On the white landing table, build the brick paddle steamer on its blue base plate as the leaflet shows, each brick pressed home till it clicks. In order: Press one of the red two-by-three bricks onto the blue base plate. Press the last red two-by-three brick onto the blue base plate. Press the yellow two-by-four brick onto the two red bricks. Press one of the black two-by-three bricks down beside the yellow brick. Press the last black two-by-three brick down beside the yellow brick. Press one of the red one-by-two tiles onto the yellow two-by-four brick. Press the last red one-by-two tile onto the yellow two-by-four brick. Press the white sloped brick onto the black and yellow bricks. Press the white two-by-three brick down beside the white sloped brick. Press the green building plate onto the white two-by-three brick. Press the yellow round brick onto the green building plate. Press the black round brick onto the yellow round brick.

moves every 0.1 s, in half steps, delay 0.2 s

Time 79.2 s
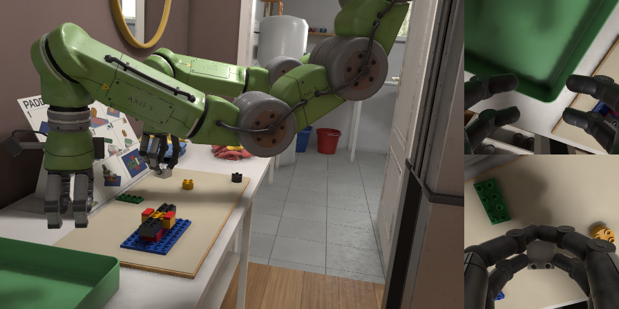C516 R458586521500600499556501583000t519492643i518502641m482519646r482478646e536525531 L442576410500600500480500598042t519529631i518471631m482471631r482529631e514536427

R514492445500540500500
R517494444498540499500
R517496444498540499500
R516496446498540499500
R515498448500540500500
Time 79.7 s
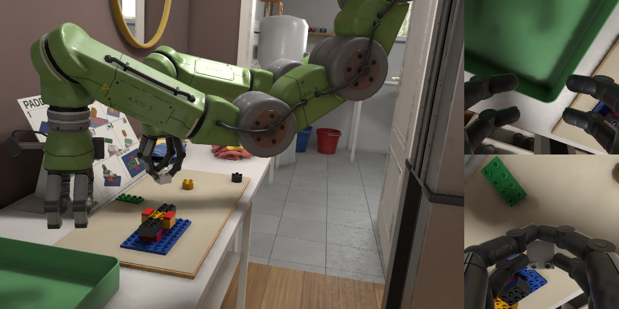C516 R462585505500600499584500555000t519492643i518502641m482519646r482478646e537526524 L442576410500600500480500598042t519529631i518471631m482471631r482529631e514536427

R513496447500540500500
R514496445500540500500
R514496445500542500500
R515498448498542499500
R512500449497540501500
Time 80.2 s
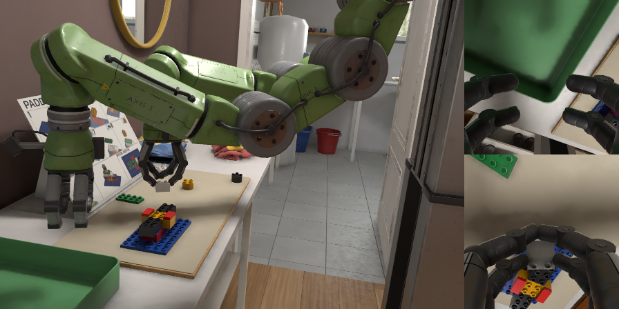C516 R465584492500600500597500525000t519492643i518502641m482519646r482478646e537527519 L442576410500600500480500598042t519529631i518471631m482471631r482529631e514536427

R513500447499540502500
R516502446500540500500
R514504449500538500500
R514510460498530499500
R510510474498520499500
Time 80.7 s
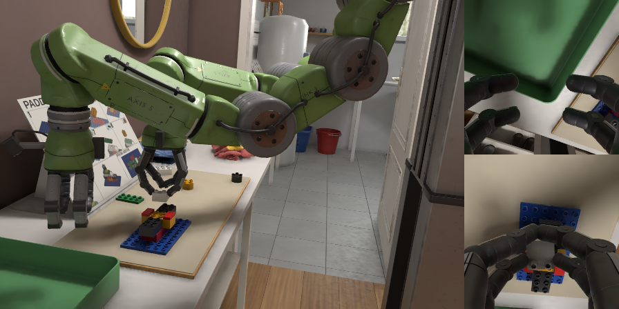C516 R468585477500600500599500488000t519492643i518502641m482519646r482478646e537528513 L442576410500600500480500598042t519529631i518471631m482471631r482529631e514536427

R504506491
R503502499
hold
hold
hold
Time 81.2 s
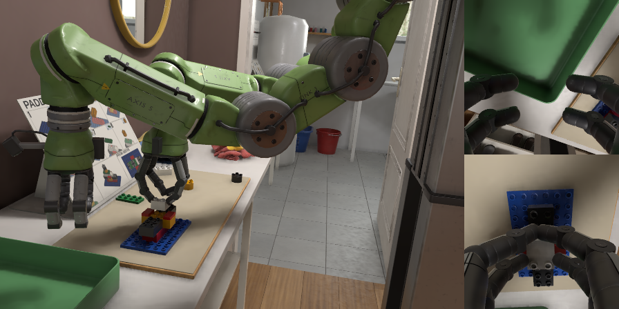C516 R469587473500600499597500476000t519492643i518502641m482519646r482478646e536528510 L442576410500600500480500598042t519529631i518471631m482471631r482529631e514536427

hold
R504504502
R505510502
R505512502
R504510502
R501506503
hold
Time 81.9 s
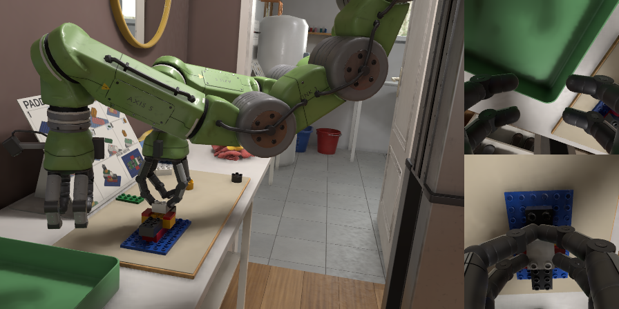C516 R469588473500600499597500476000t519492643i518502641m482519646r482478646e537529510 L442576410500600500480500598042t519529631i518471631m482471631r482529631e514536427

hold
hold
R504506502
R504510502
R504514502
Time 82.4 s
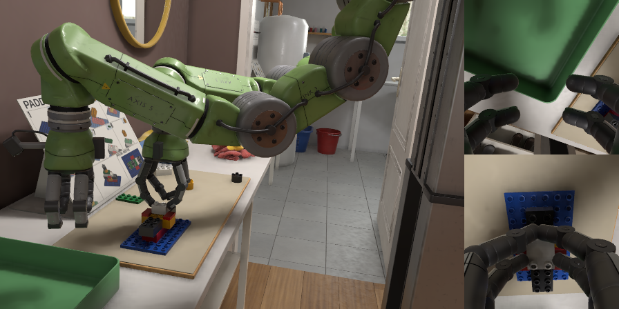C516 R469589473500600499597500476000t519492643i518502641m482519646r482478646e536529510 L442576410500600500480500598042t519529631i518471631m482471631r482529631e514536427

R505516504
R505518504
R505520502
R505520502
R505520502503500499500
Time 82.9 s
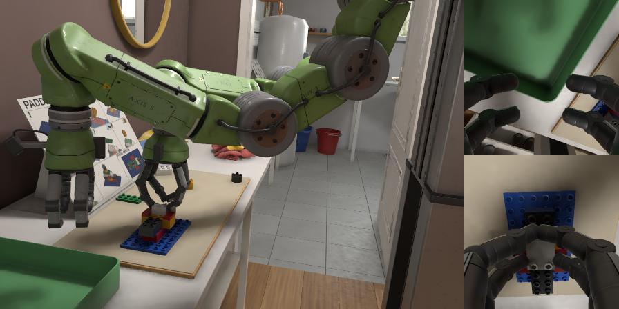C516 R469590473499600498597500476000t519492643i518502641m482519646r482478646e537529511 L442576410499600500480500598042t519529631i518471631m482471631r482529631e514536427

hold
hold
R505510502
R505504502i500482489m500465482r500536483
R505502502t500506496i500491495m500474489r500527489
R505502502t500491502i500511503m500494498r500508498
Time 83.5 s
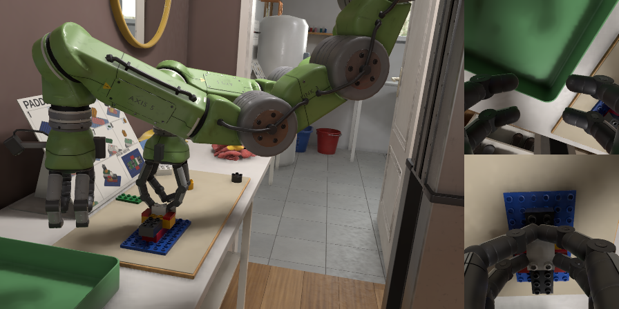C516 R469590473499600498597501477000t519492643i518502641m482519646r482478646e537530511 L442576410499600500480500598042t519529631i518471631m482471631r482529631e514536427

R505502502t500480503i500525505m500509500r500494500
Rt500480503i500526505m500511500r500492500
Rt500486502m500511500r500492500
Ri500509501m500506501
Rm500501501r500498501
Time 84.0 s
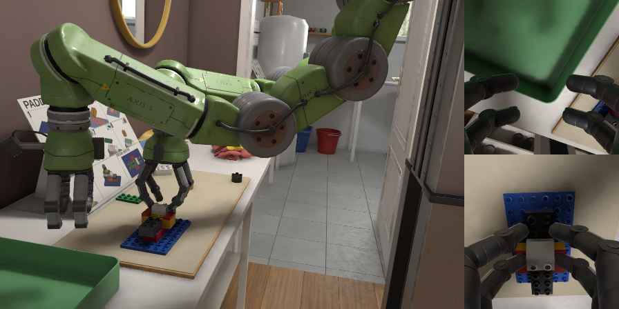C516 R469590473500600499597500476029t519476646i518520645m482525646r482474646e537530511 L442576410500600500480500598042t519529631i518471631m482471631r482529631e514536427

Rr500500501
Rm500499500r500501500
R503498503r500501500
R503490503
R502474501
R501464518500504500500
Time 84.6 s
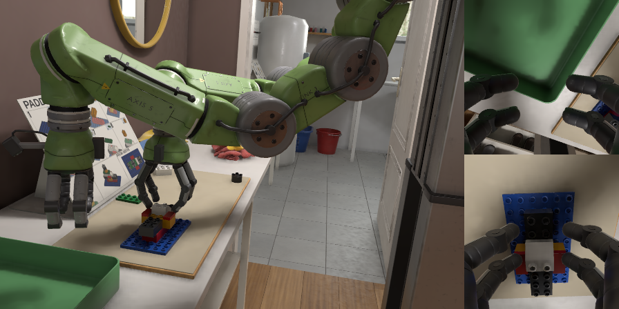C516 R469590473500600500597500477043t519470646i518529646m482530647r482470647e537530511 L442576410500600500480500598042t519529631i518471631m482471631r482529631e514536427

R496468548500512500500
R491480582500522500500
R488490604500528500500
R485498616500532500500
R481502619500534500500
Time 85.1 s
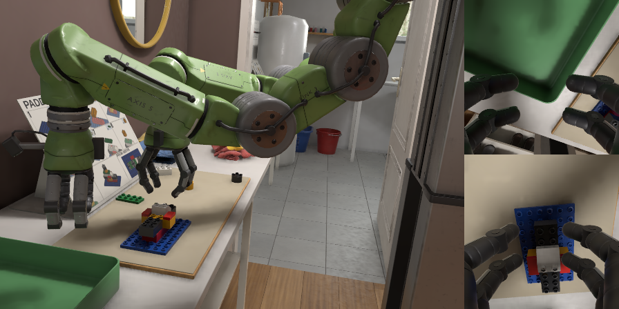C516 R468584484499600499594500466043t519470646i518529646m482530647r482470647e539530518 L442576410500600500480500598042t519529631i518471631m482471631r482529631e514536427

R481502619501534498500
R484502618503532499500
R483504615503532499500e493496541
R481506614502532501500e488494541
R481506614502534501500
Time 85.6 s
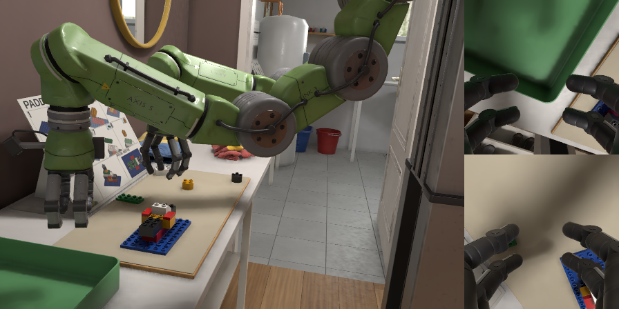C516 R463584512500600499582500443043t519470646i518529646m482530647r482470647e539532527 L442576410500600500480500598042t519529631i518471631m482471631r482529631e514536427

R485506616502534501500
R487506615500532500500
R485508616500532500500
R483514615502532501500
R481522614502532501500
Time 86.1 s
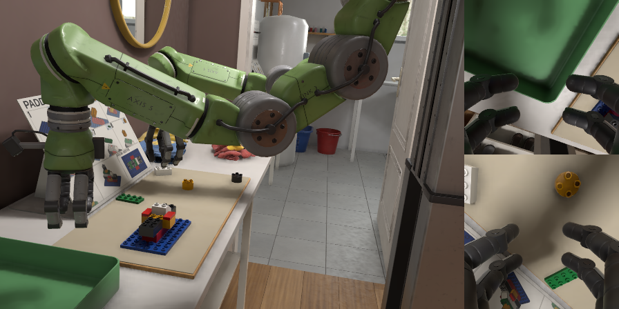C516 R459586541500600499561500421043t519470646i518529646m482530647r482470647e535531538 L442576410500600500480500598042t519529631i518471631m482471631r482529631e514535427

R486532599502528501500
R492536571502520501500
R498530539502512501500
R500514513
hold
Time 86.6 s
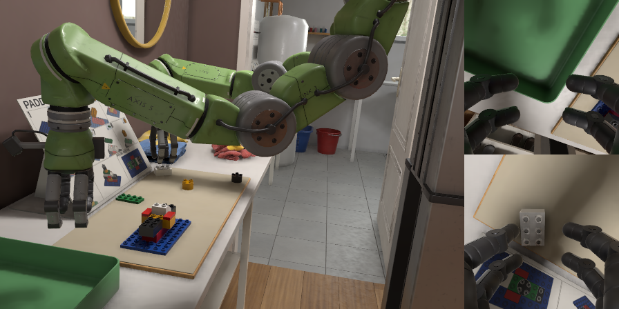C516 R454593567500600499540499408043t519470646i518529646m482530647r482470647e529529549 L442576410500600500480500598042t519529631i518471631m482471631r482529631e514535427

hold
R502498501
R502508501
R503526499501500503500
R503534499t500505500i500495500m500494500r500506500
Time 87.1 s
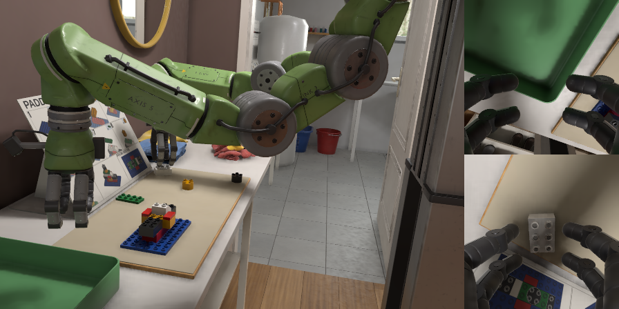C516 R454595569500600500538500407043t519470646i518529646m482530647r482470647e529529549 L442576410500600500480500598042t519529631i518471631m482471631r482529631e514535427

R504526500t500511500i500489500m500489500r500511500
R503510499t500504499i500494499m500494499r500506499
Rt500512496i500481494m500481494r500519494
Rt500505499i500493498m500492498r500508498
R502500501t500516495i500479493m500478492r500523492
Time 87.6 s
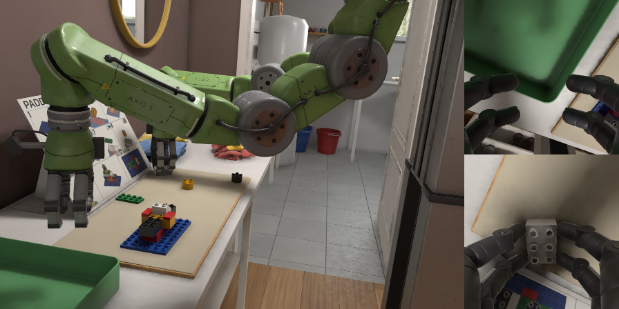C516 R454601569499600501538501407029t519477646i518523646m482523647r482477647e529530549 L442576410500600500480500598042t519529631i518471631m482471631r482529631e514535427

Rt500526489i500467484m500466483r500536482
R502492501t500528487i500463480m500462479r500539479
R503476499
R504460486500496500500m500462480r500537480
R509448465500490500500t500526488
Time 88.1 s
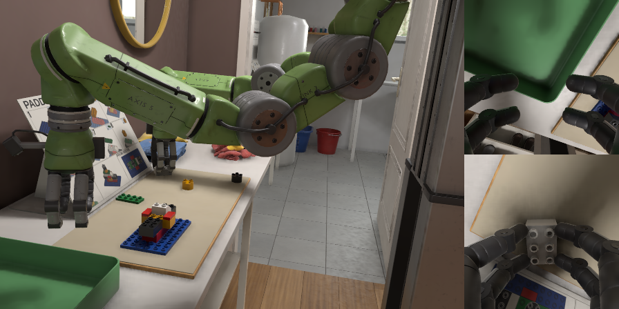C516 R454601569499600501538501407025t519480646i518521646m482521646r482480646e529530549 L442576410500600500480500598042t519529631i518471631m482471631r482529631e514535427

R513448438500484500500
R515454414500480500500
R515464399500476500500
R515470395499474497500
R514476397499474497500
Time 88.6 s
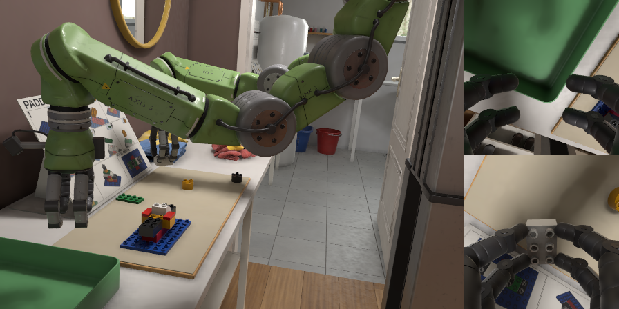C516 R456589557498600501547502412025t519480646i518521646m482521646r482480646e533531544 L442576410500600500480500598042t519529631i518471631m482471631r482529631e514535427

R511480398498474499500
R510484397500474500500
R511484393500474500500
R511486393498472499500
R515488395498472499500
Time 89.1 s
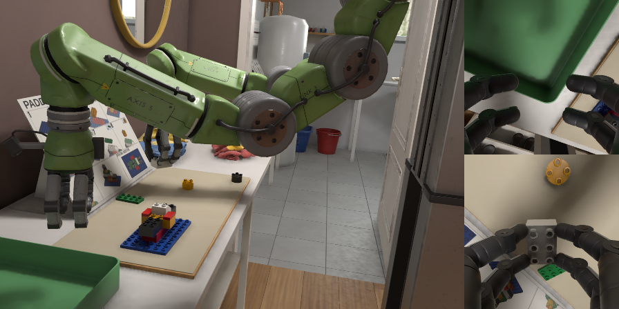C516 R458583530498600501566502425025t519480646i518521646m482521646r482480646e536531533 L442576410500600500480500598042t519529631i518471631m482471631r482529631e514535427

R514490397498474499500
R512492396500474500500
R513494394500474500500
R516498393498474499500
R515498395498474499500
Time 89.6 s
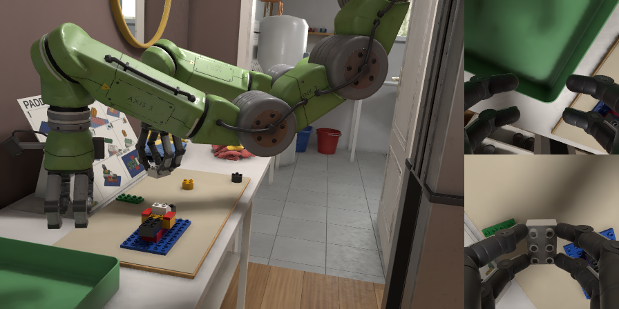C516 R461581502499600501582502443025t519480646i518521646m482521646r482480646e535529522 L442576410500600500480500598042t519529631i518471631m482471631r482529631e514535427

R515498395497474501500
R515500395499474502500
R513502394497474501500
R510504406497476501500
R510510430497482501500
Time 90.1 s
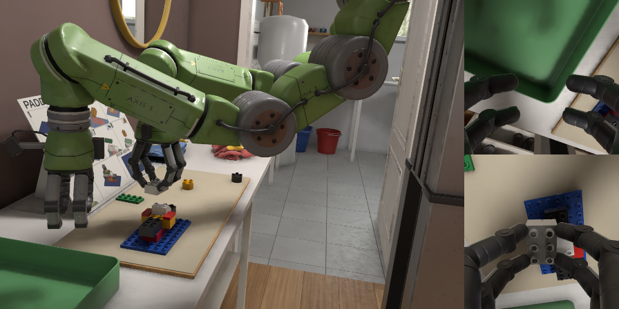C516 R464581474499600501593501463025t519480646i518521646m482521646r482480646e533525510 L442576410500600500480500598042t519529631i518471631m482471631r482529631e514535427

R507512459499488502500
R505506485
hold
hold
hold
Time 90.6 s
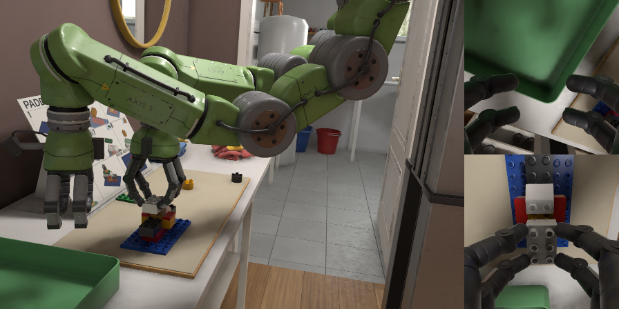C516 R466583458499600501597501477025t519480646i518521646m482521646r482480646e531522501 L442576410500600500480500598042t519529631i518471631m482471631r482529631e514535427

hold
R501500503
R500502504
R502512505
R504520506
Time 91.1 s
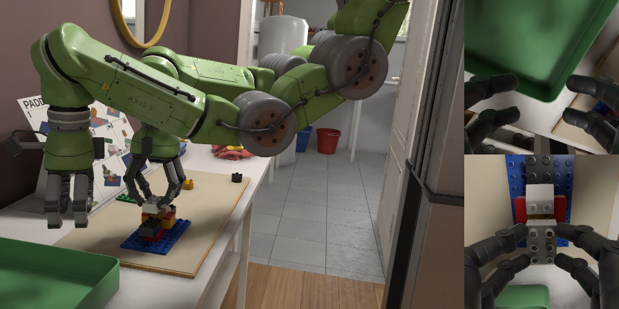C516 R466583458498600500597502477025t519480646i518521646m482521646r482480646e531522501 L442576410500600500480500598042t519529631i518471631m482471631r482529631e514535427

R506520505
R505514504
R503510503
R503508503
hold
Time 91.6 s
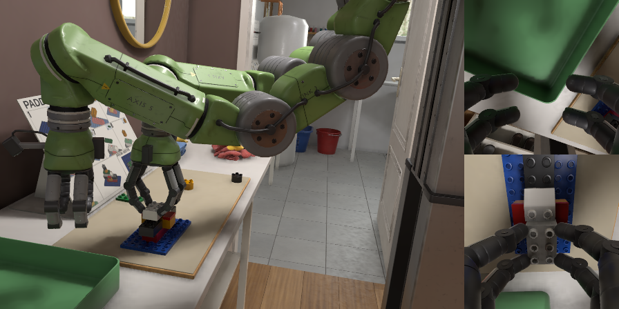C516 R466588459499600500597501477025t519480646i518521646m482521646r482480646e531524502 L442576410500600500480500598042t519529631i518471631m482471631r482529631e514535427

hold
R503502503
hold
hold
R503504503
R503510503
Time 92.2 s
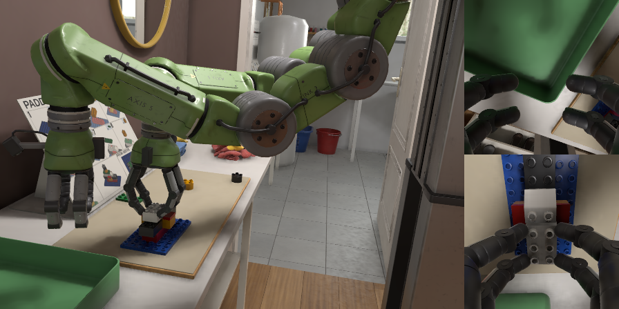C516 R466588459498600500597502477025t519480646i518521645m482521646r482480646e531524502 L442576410500600500480500598042t519529631i518471631m482471631r482529631e514535427

R504516506
R505518504
R506524505t500527487i500464482m500463481
R506528505
R506532507
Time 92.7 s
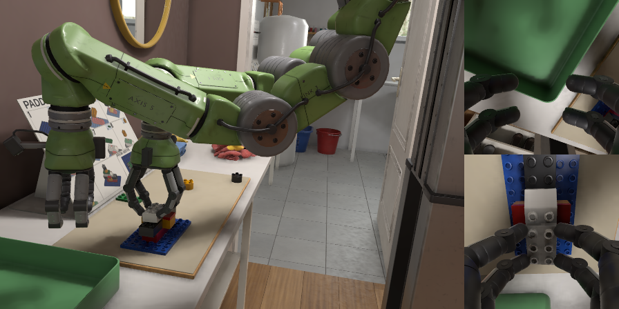C516 R466589459498600500597502477025t519479646i518520644m482520645r482479646e531524502 L442576410499600500480500598042t519529631i518471631m482471631r482529631e514535427

R507534508
hold
hold
R508520506
R508508506
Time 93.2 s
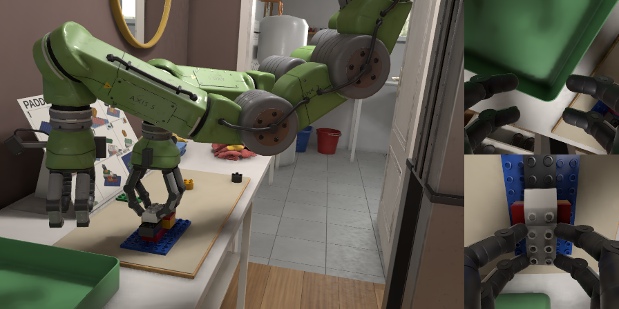C516 R466589459498600499597502477025t519479646i518520644m482520645r482479646e530524502 L443576410499600500480500598042t519529631i518471631m482471631r482529631e514535427

R506506505501500498500
R508508506
R508510506
R506512505
R506516505
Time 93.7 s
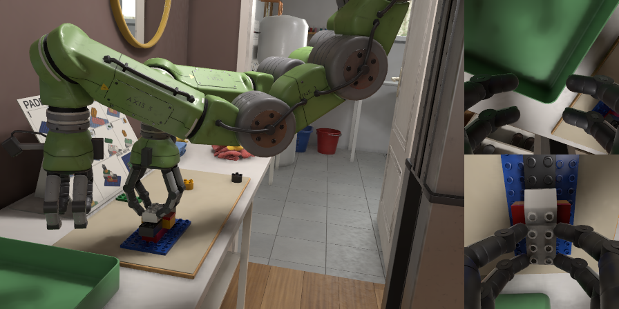C516 R466589459499600500597501477025t519479646i518520644m482520645r482479646e531524502 L442576410500600500480500598042t519529631i518471631m482471631r482529631e514535427

R506522505
R506526507
R507530508
R507536508
R507540508
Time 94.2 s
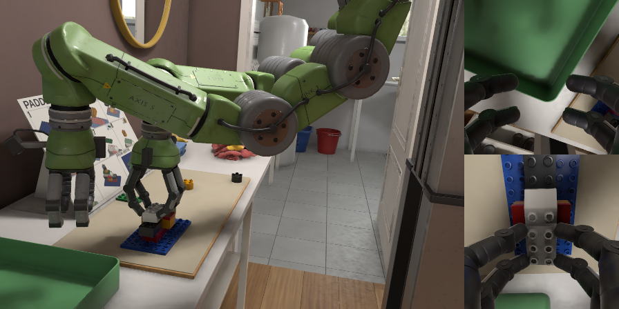C516 R466589459498600499597501477025t519479646i518520644m482520645r482479646e531524502 L442576410499600500480500598042t519529631i518471631m482471631r482529631e514535427

hold
hold
hold
R507524508
R508512510
R507510510
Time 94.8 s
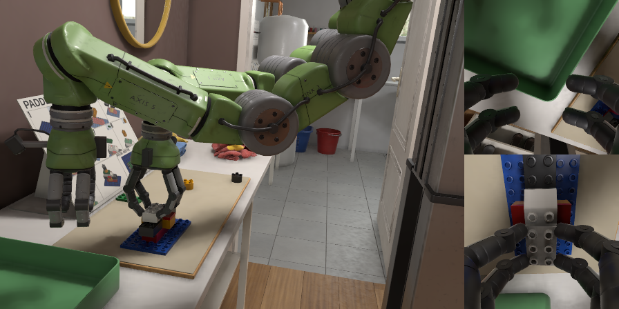C516 R466589459498600499597502477025t519479646i518520644m482520645r482479646e530524502 L443576410499600500480500598042t519529631i518471631m482471631r482529631e514535427

hold
hold
R507510508
R507514508
R508520506
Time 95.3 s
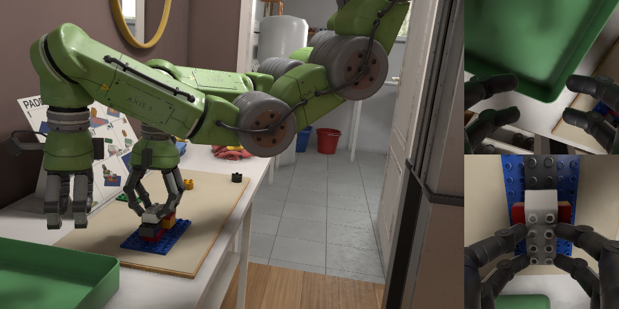C516 R465589459499600499597501477025t519479646i518520645m482520645r482479646e531525502 L442576410500600500480500598042t519529631i518471631m482471631r482529631e514535427

R507524508
R507526508
R507528508
R509532509
hold
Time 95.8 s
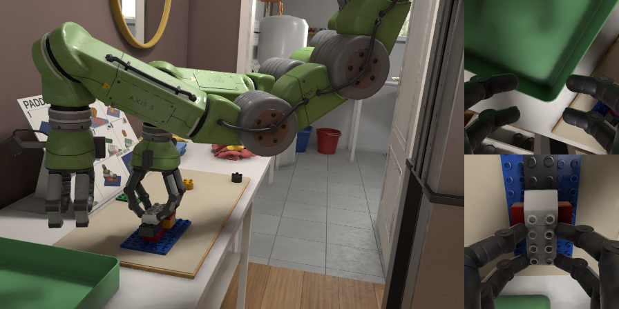C516 R466590459498600499597502477025t519480645i518520645m482520645r482480646e531525502 L442576410499600500480500598042t519529631i518471631m482471631r482529631e514535427

hold
R507520510
R507508510t500520492i500471488m500471487r500529487
R507506510t500507498i500489497m500489497r500511497
Rt500499500i500499500m500499500r500500501
R507506508t500499500i500501500m500501500r500499500
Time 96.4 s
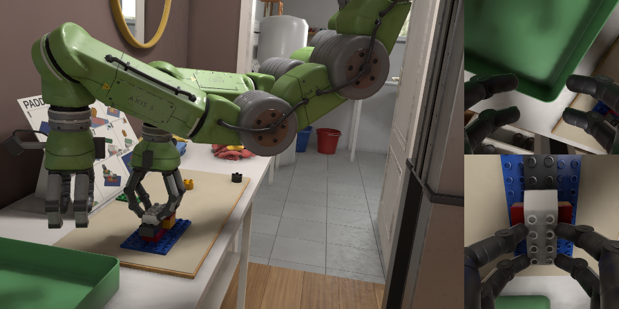C516 R466590459498600499597502477025t519480645i518521645m482521645r482480646e531525502 L442576410500600500480500598042t519529631i518471631m482471631r482529631e514535427

R507506508t500498500m500501500r500499500
Rt500498500i500501500m500501500r500499500
Rt500495500i500505500m500505500r500495500
Rt500494500i500507500m500506500r500493499
Ri500509501r500494500
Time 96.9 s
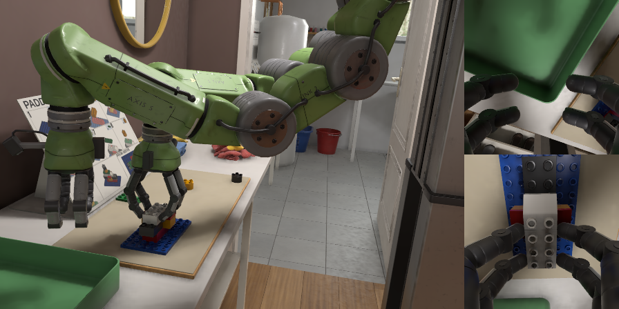C516 R466591460499600500597501477031t519476646i518523645m482523646r482476646e531525503 L442576410500600500480500598042t519529631i518471631m482471631r482529631e514535427

Rt500497501i500509502
R504492502i500508502m500501501r500499501
R505478502i500507502
R505464513500502500500i500502501e502488505 L502498514500502500500e498502499
R506452531500506500500i500497500 L502498538500506500500
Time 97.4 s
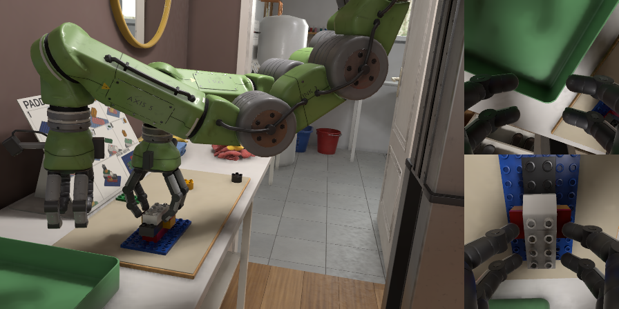C516 R466590460499600500597501477045t519470646i518531646m482529646r482470646e531525503 L442576410500600500480500598042t519529631i518471631m482471631r482529631e514535427

R507450556500514500500 L504498563500508500500
R512460585500520500500 L506500579500510500500
R515472603500524500500i500498500 L503498589500512500500
R517480609501524498500 L504502598500514500500
R515484608501524498500 L503502605500516500500
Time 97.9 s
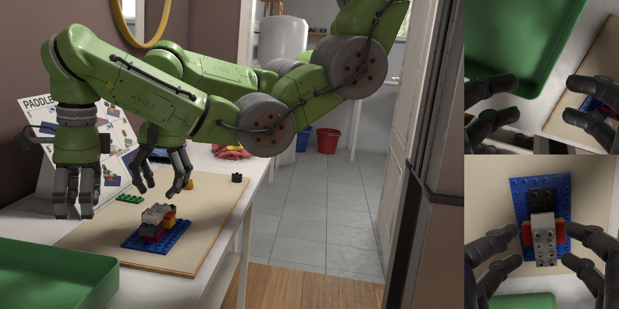C516 R467580471498600500595501469045t519470647i518531647m482529647r482470647e535526509 L442576421500600500485500599042t519529631i518471631m482471631r482529631e515537432

R515488608501526498500 L502502606500516500500
R513490607503526499500 L500502606502516501500
R513490607503526499500 L502502606502516501500
R514492610501526498500 L501504608502516501500
R513496611501526498500 L504508612500516500500
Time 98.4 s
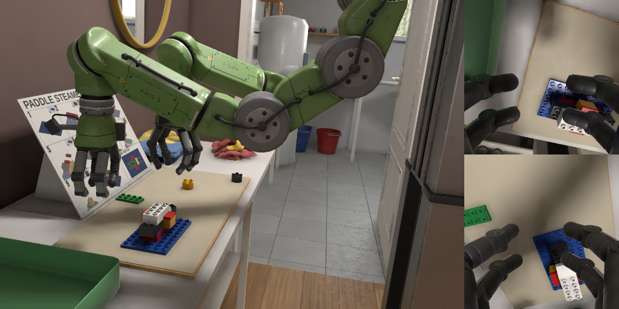C516 R471576501498600500584501447044t519470647i518530647m482529647r482470647e545530525 L442577450500600500500500600042t519529631i518471631m482471631r482529631e515537444

R513498611501526498500 L503512614500516500500
R513498611501526498500e515494535 L501514610502516501500
R514496610503526499500 L500516607502514501500
R513498607503526499500 L499520603502514501500
R511500606503526499500 L500524601501516503500
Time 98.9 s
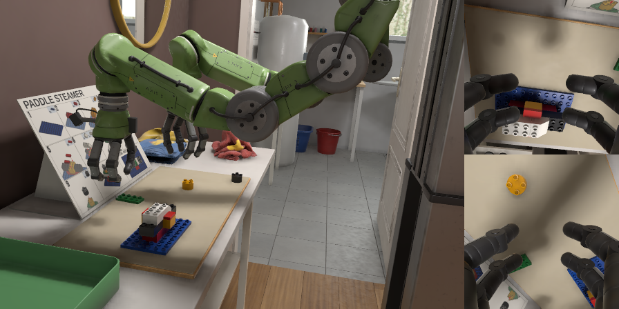C516 R474575526499600499572500430044t519470647i518530647m482529647r482470647e549531533 L442580476500600499513501599042t519529631i518471631m482471631r482529631e513536453

R511504606501526498500 L499530598501516503500
R512504595500524500500 L499538594502514501500
R511504577502518501500 L501552586504512502500
R507502552502512501500 L503558570504510502500
R504500524 L504558544503506503500
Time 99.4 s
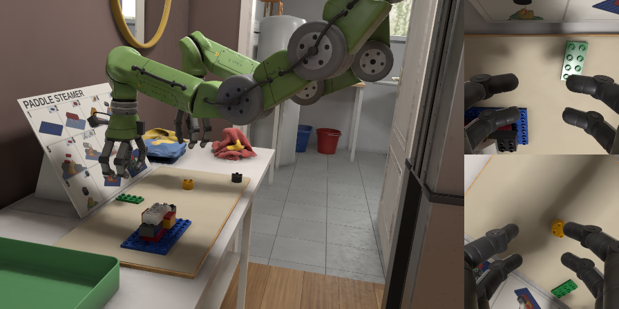C516 R477575553500600499554500416044t519470647i518530647m482529647r482470647e551531541 L442588502500600499526501597042t519529631i518471631m482471631r482529631e509530466

L504544520503504503500
hold
L502504496
hold
hold
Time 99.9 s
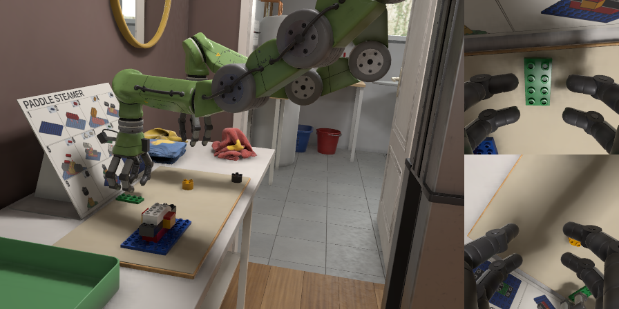C516 R477576560499600500549500413044t519470647i518530647m482529647r482470647e551531543 L442600513500600499531501595042t519529631i518471631m482471631r482529631e507527472

hold
L501498498
L500498496
hold
hold
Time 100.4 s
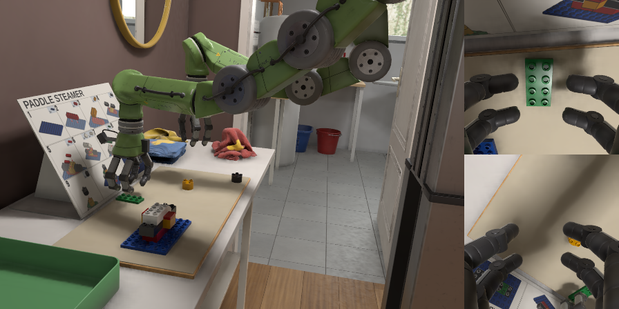C516 R477576560499600500549500413044t519470647i518530647m482529647r482470647e551531543 L442600513499600500531500595042t519529631i518471631m482471631r482529631e508527472

hold
L504524495498500499500
L505546494
L504542495
L501520498t500496500i500503500m500503500r500497500
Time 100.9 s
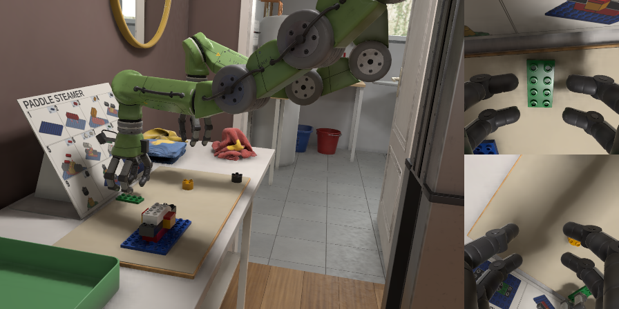C516 R477576560499600500549500413044t519470647i518530647m482529647r482470647e551531543 L442601512499600500531501595042t519529631i518471631m482471631r482529631e507527472

L501506498t500490500i500509500m500508500r500492500
Lt500488500i500512500m500512500r500488500
Lt500500499i500501499m500501499r500499499
Lt500501498i500503498m500503498r500497498
Li500503497
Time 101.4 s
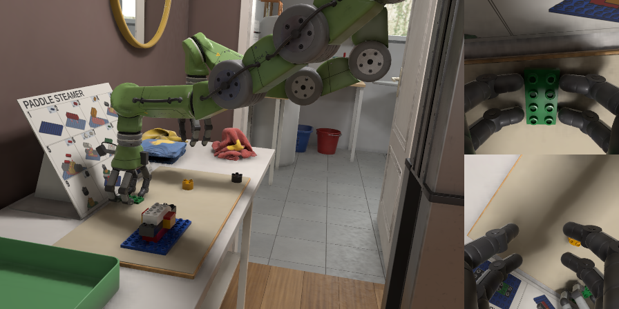C516 R477576560499600500549500413044t519470647i518530647m482529647r482470647e551531543 L442608512500600499531501595027t519521631i518478631m482478631r482522631e506525473

Lt500497499i500505498m500505498r500495498
Lm500504499r500496499
Li500504499
hold
hold
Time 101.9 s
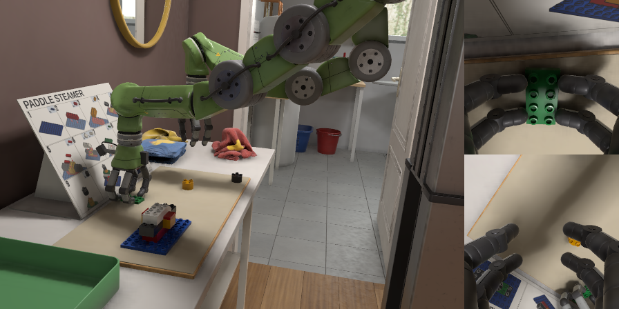C516 R477576560499600500549500413044t519470647i518530647m482529647r482470647e551531543 L442607512499600499531501595026t519522630i518479629m482479629r482521629e506525473

L503496497
L503490497
L503478499500498500500t500497499i500504499m500504499r500496499
L503464499i500505499r500495499
L509458491500492500500t500496498i500506498m500505498r500494498
L513456477500480500500m500506497r500493497
L518458464500470500500t500495498i500507497m500507497r500492497
